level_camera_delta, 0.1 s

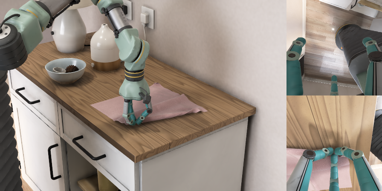R -30 737 1329, 0 100 0, -100 0 8, 3, tips 0 -11 144, 8 5 144, -8 4 144. L -682 460 1528, 0 100 0, 99 0 -15, 142, tips 0 82 147, 71 -41 147, -71 -41 147. Camera 757, 0 44 90, 100 0 0

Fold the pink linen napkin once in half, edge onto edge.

R498485502500500500497t500501499i497499499m503499499 L500500500500500500500
